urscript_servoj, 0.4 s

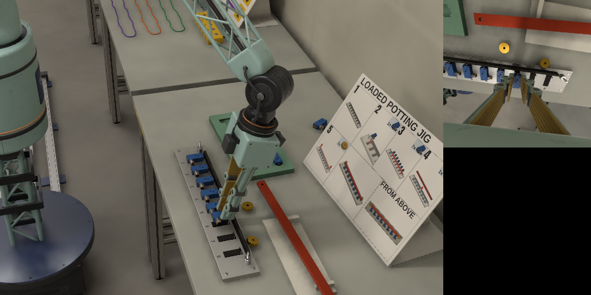R joints 52 60 74 -13 56 -43, 539 -743 917, -25 2 -97, -1 -100 -1, 20. Torso joints 227. Base. Camera 179 -1823 1957, 24 76 -60, 96 -29 2
servoj([0.9007, 1.0478, 1.2923, -0.2253, 0.9835, -0.7474])
rq_move(226)
set_torso([0.227])
set_base([0.000, 0.000, 0.0000])

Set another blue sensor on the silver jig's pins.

servoj([0.8985, 1.0460, 1.3038, -0.2353, 0.9650, -0.7376])
rq_move(243)
set_base([0.000, 0.000, -0.0001])
